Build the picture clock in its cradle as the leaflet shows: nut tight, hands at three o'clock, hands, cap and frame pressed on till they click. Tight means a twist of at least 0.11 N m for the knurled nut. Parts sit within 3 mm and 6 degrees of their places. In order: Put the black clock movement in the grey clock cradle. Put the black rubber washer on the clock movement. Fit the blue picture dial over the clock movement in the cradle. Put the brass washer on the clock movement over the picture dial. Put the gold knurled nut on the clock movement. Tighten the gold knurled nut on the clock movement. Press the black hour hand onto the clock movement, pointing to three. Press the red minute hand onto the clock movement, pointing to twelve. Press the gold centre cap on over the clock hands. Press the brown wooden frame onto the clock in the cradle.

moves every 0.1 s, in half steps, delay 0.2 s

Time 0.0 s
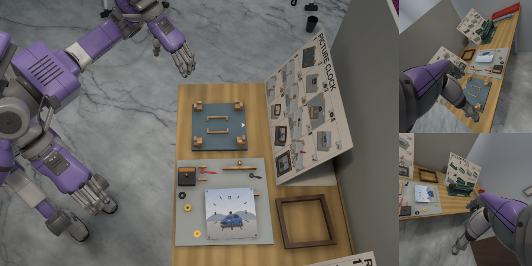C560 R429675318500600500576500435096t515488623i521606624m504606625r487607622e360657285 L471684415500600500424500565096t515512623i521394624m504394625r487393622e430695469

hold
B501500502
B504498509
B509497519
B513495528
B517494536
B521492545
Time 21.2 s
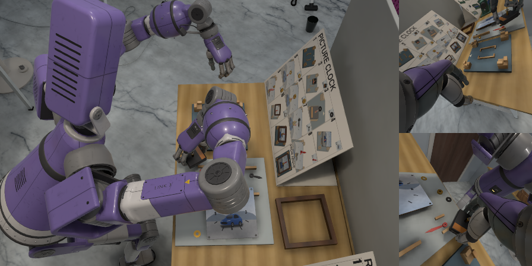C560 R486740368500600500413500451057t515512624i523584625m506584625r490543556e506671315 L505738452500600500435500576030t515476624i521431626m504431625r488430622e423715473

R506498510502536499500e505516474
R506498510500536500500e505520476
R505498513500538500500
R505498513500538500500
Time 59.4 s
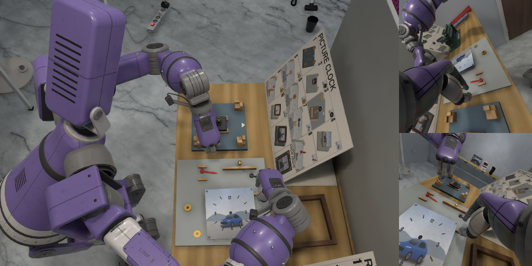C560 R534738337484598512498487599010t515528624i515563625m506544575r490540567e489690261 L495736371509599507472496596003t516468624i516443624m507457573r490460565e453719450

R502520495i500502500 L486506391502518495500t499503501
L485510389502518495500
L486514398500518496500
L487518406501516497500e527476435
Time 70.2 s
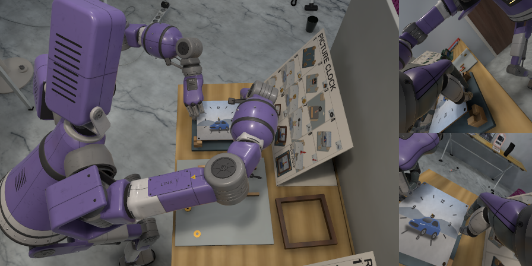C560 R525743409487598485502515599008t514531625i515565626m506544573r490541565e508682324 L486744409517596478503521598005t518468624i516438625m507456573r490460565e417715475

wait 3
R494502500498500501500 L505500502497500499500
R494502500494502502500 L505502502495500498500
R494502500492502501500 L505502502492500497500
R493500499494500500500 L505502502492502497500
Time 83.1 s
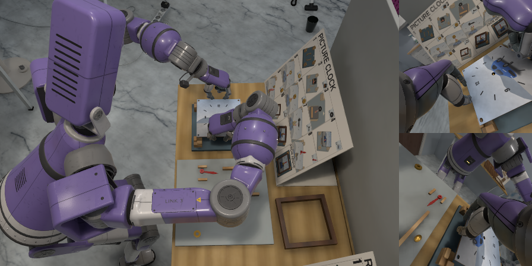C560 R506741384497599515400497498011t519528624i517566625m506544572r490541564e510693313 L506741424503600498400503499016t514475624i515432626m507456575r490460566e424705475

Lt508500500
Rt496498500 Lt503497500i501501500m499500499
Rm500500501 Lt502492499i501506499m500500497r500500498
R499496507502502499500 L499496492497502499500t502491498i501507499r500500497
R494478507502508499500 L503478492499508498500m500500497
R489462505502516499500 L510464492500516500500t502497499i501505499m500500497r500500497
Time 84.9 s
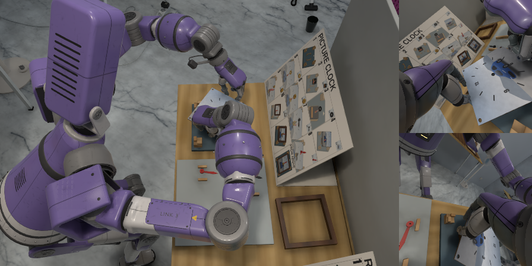C560 R495735388507599514417498555012t519528624i517566626m506543573r490541565e508688298 L517734421501600496417503555013t512472624i515432625m507456571r490460564e433704471

R491496519502534499500 L512498478498534501500r500500501
R491498519502534499500 L511500478498534501500t503502501e530498479
R491498521502534499500 L509500479500534500500e530496479
R491498521502532499500 L508500477500534500500i501501500e531498476
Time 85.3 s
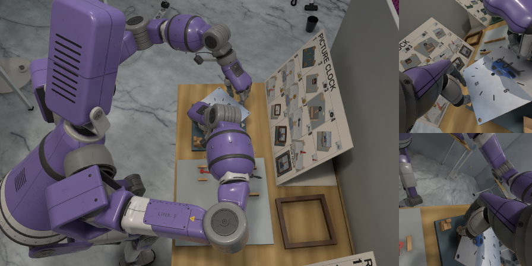C560 R491735391510599512432498573012t519528624i517566626m506543573r490541565e507685296 L520734418500600496432504573013t512472624i515432625m507456573r490459565e439705467

R494498522502532499500 L507502475500534500500
R496498521502534499500e495464513 L508502477500534500500
R498498520502534499500e492458518 L504502479498534501500
R498498522501532497500e494462522 L504500477498534501500
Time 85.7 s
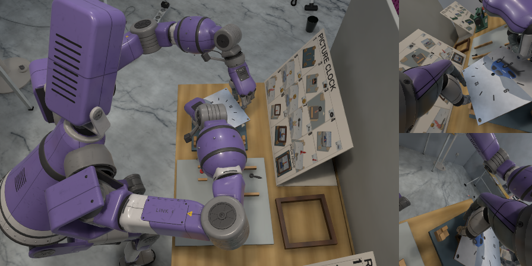C560 R488735395512599510451498587012t519528624i517566626m506543573r490541565e506679297 L523734414500600496451504587014t512473624i514431625m507456573r490459565e446705462

R501500523501532497500e495466524 L504500477501534502500
R503500523502534499500 L502502478501532502500
R502498521502534499500 L499502477500532500500
R504500520499532498500 L497502477500534500500
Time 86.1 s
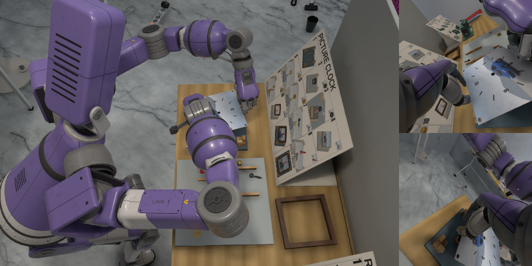C560 R487735399514599507472498596012t519528624i516566626m506543573r490541565e505671302 L525734410499600496473504596014t512473624i514431625m507456573r490459565e453704455

R506502519499530498500 L496502480501530502500
R507504517502524499500 L496506484501524502500
R508512510502516499500 L496514491500516500500
R510518503 L494520496
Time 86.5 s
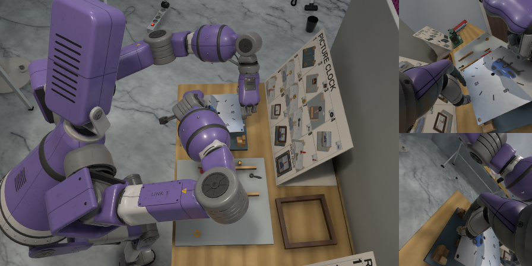C560 R486735403515599503494498600012t519528624i517566626m506543573r490541565e505668309 L525735405498600496494504600014t512473624i514431625m507456573r490459565e459703448

R508514499
L494506502
hold
L496502500
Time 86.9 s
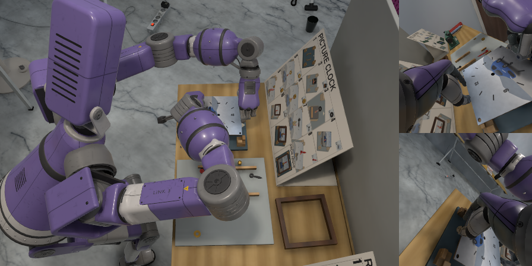C560 R486738404515599503498497600012t519528624i516566626m506543573r490541565e505670311 L525737404498600496499504600014t512473624i514431625m507456573r490459565e460704446

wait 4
R508504499499500498500 L496504502
R510508498497498497500 L495506504498498501500
R510510498 L495508504
R510512498497500497500 L495512504497498499500
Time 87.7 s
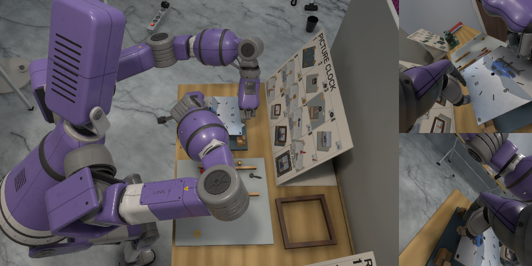C560 R486738404515599503497497600012t519528624i516566626m506543573r490541565e505670311 L525738404498600496499504600014t512473624i514431625m507456573r490459565e460704446

R508524499e504510505 L496524502
R509534501499500498500e505514507 L494534502498500501500
R509524501 L494526500
R508508499
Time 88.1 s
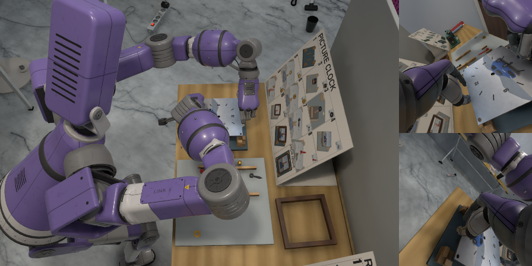C560 R486742404516599501496500600012t519528624i516566626m506543573r490541565e506671312 L525741405499600495497505600014t512473624i514431625m507456573r490459565e459707447

hold
hold
hold
hold
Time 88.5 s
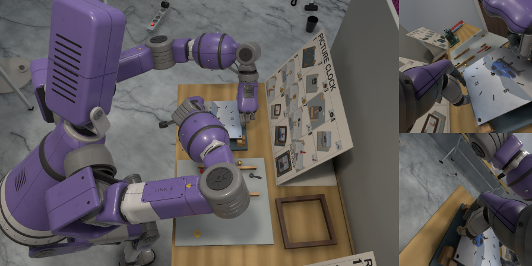C560 R486745404516599501496500600012t519528624i516566626m506543573r490541565e506672313 L525744405499600494497506600014t512473624i514431625m507456573r490459565e458708447

hold
R510502498500502500500 L497506499
R513504499501502502500 L497510499500502504500
R513510499 L497514499
R510514498 L496516500
R508516499 L494520502
R508516499 L494518502
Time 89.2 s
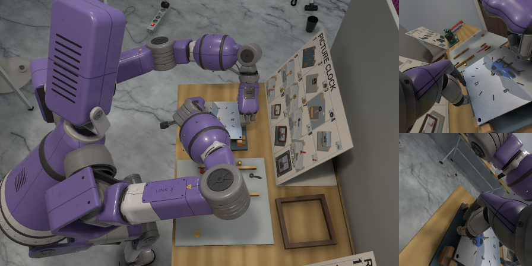C560 R486746404515599501496499600012t520528624i516566626m506543573r490541565e507673313 L526745404498600494497506600014t512473624i514431625m507456573r490459565e459709446

L496512502
hold
hold
hold
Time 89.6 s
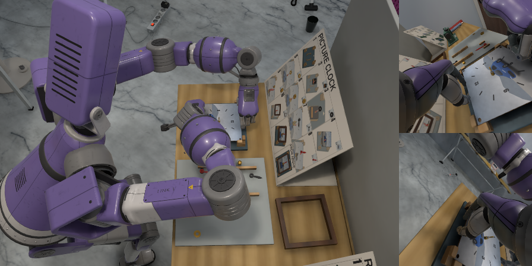C560 R486749404515599501496499600012t519528624i516566626m506543573r490541565e507676313 L526748405498600494497506600014t512473624i514431625m507456573r490459565e459710446

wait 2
R500500500 L504504500
R491498499 L513500501
R491482499 L513484501
R493462499t498498500i499501500m500500501r500500502 L507462501i499500500m499500502r500500501e507472497
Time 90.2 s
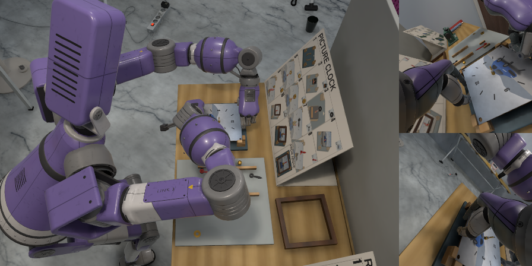C560 R486749404515599501496499600013t518527624i516567626m506543573r490541565e507676313 L526749405497600494497506600015t514474624i515432625m507456573r490459565e459710445

R496444500 L502444499t500501500e505464502
R498438501 L500436500
R500458500i500501500 L500458500
R500484500 L500486500
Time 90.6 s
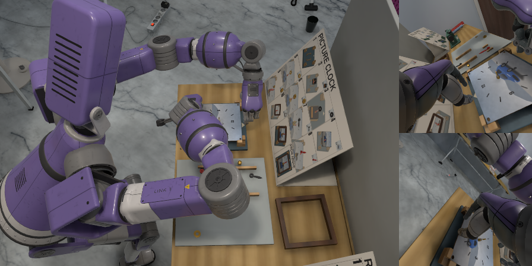C560 R484740403516599501496499600015t515525624i515568626m506543574r490541566e506671312 L528740405497600494498506600015t515474625i515432625m506457574r490459566e461705444

hold
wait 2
Rt500496501i499506501
Rt500485502i499518502
Rt500473501i500526500
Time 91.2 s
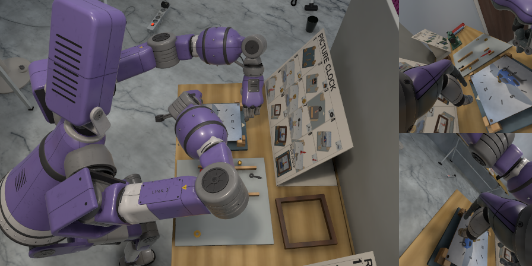C560 R484736403516599501496499600016t515525624i515568626m506544574r490541566e505668311 L528736405497600494497506600016t515475625i515432625m506457574r490459566e462702444

Rt501470499i501530497
Rt501476496
Rt500487497
Ri500503499
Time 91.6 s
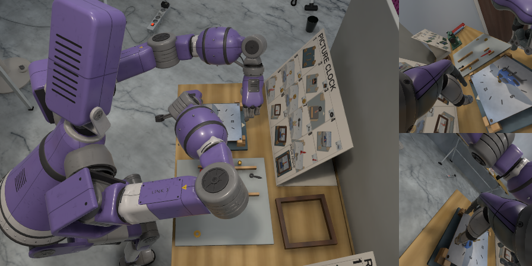C560 R484736403516599501496499600053t515501626i515595626m506544574r490541566e505668311 L528736405497600494497506600016t515475625i515432625m506457574r490459566e462702444

hold
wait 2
B498503498
B496508495
L498498501 B493515491
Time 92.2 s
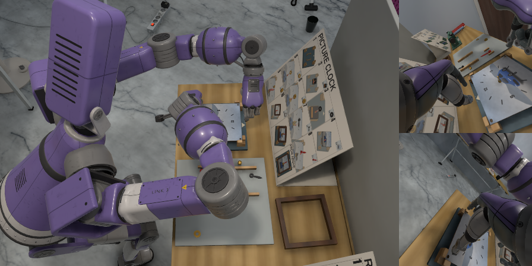C560 R484736403516599501496499600072t515488623i515605624m506544574r490541566e505668311 L528736405497600494497506600016t515475625i515432625m506457574r490459566e462703444

B491521487
B489525484
B487529482
B485533479
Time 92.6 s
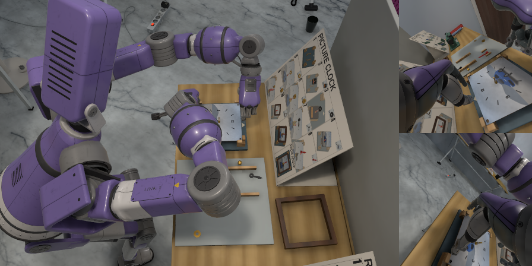C560 R481736405516599501499499600072t515488623i515605624m506544574r490541566e499668313 L525736405497600494500506600016t515475625i515432625m506457574r490459566e460702446

B485535478
B484537477
B484536478
B485535478
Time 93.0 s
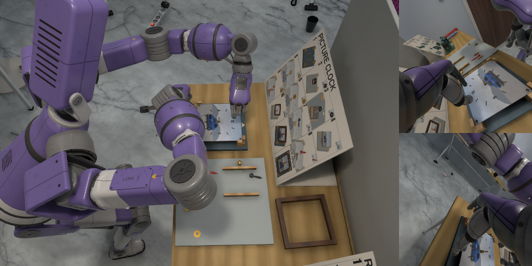C560 R474736410516599500505499600072t515488623i515605624m506544574r490541566e486668317 L517736408497600495506506600016t515475625i515432625m506457574r490459566e455702453

B486533479
B487530481
B488526483
B490521486
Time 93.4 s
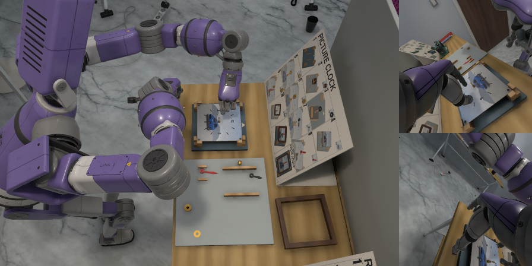C560 R466736417516599499511499599072t515488623i515605624m506544574r490541566e472668323 L509736412496600495513506599016t515475625i515432625m506457574r490459566e450702460

B493515491
B496510494
hold
hold
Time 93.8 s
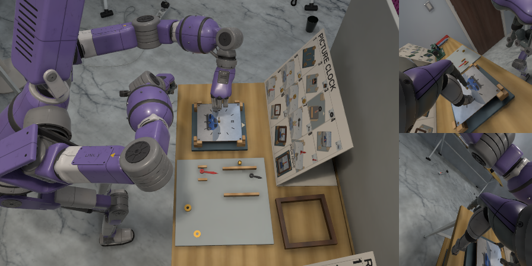C560 R461736421516599498516499599072t515488623i515606624m506544574r490541566e463668327 L504736414496600495517506598016t515475625i515432625m506457574r490459566e447702465

hold
hold
hold
R502484488t500507502i500498501 L501482513500496500500
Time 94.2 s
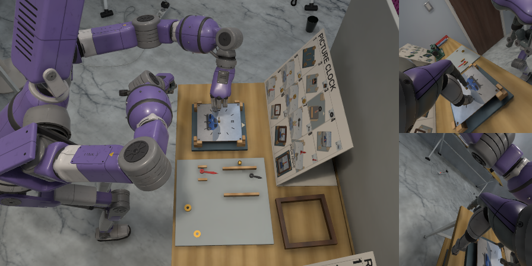C560 R461736421516599498516499599072t515488623i515606624m506544574r490541566e463668327 L504736414496600495517506598016t515475625i515432625m506457574r490459566e447702465

R506472472500498500500t500513502i500492502 L502468525500492500500
R512476441501494502500t500515500i499489501 L502472536500482500500
R519490414500492504500t500511498i500488501 L502488542502472499500
R526500399500490504500t500508493i500489494e459524394 L502496547504464498500
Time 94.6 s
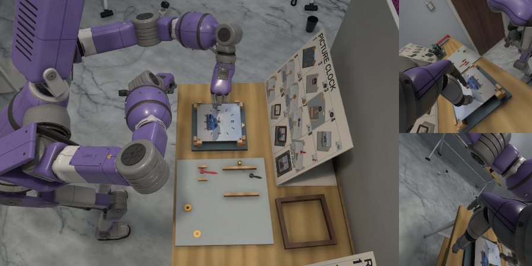C560 R462733419516599498516499599064t515494625i515603625m506544574r490541566e461667324 L504732417496600495514506599016t515475625i515432625m506457574r490459566e446701467

R526506394500490504500t500510487i500488488e452534392 L501498549502462499500
R524510395500490504500t501510485i501488483e446540401 L502502553502462499500
R524512395500492504500t501509488i501490487e443544413 L504504557502462499500
R526514394498492505500i501492494e439544419 L503506559504462498500
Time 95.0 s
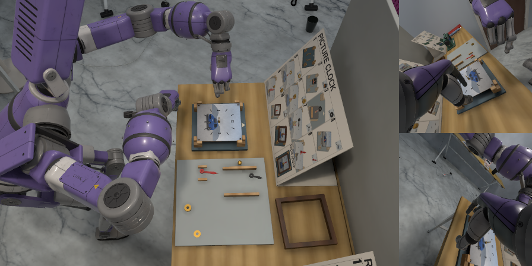C560 R466732398513599500509499600040t515509618i515585620m506544574r490541566e453672301 L504731427498600496490504599016t515475625i515432625m506457574r490459566e440702479

R525516392498492505500i500497499e437542431 L502504558504462498500
R523514393498492505500t500503500 L502506553503462501500
R524512395498492505500t500504499i500498499m500500499r500500499 L503506549503462501500
R525514392498492505500t500502500i500498500m499500500 L503512549502464499500
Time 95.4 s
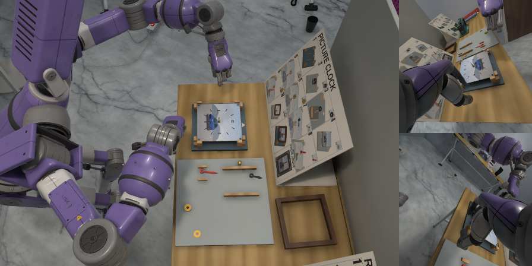C560 R471735376510600501503499600026t516518607i516574608m506544574r490541566e440681284 L505732439500600498462502593016t515475625i515432625m506457574r490459566e433703489

R526516394498492505500i500498499m499500500 L502516547502472499500
R526514394498492505500t501503500i501495499m500500498r500500498 L502526536502480499500e480502519
R526514394498492505500t500499500i500499500m501500500r500500501 L502532521500488500500
R526514394498492505500t500503499i500498499m501500499r500500499 L499522509
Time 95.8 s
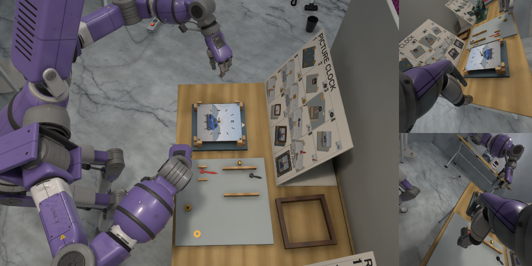C560 R476738353507600501496499600022t516521606i517572608m506543574r490541566e428689274 L505734450500600499440501580016t515475625i515432625m506457574r490459566e426703496

R526516394498492505500t500499500i499503501m500500502r500500501 L499508503
R525516397498490505500m500500501 L500500500
R524518395498490505500
R524522401495492504500i500501500
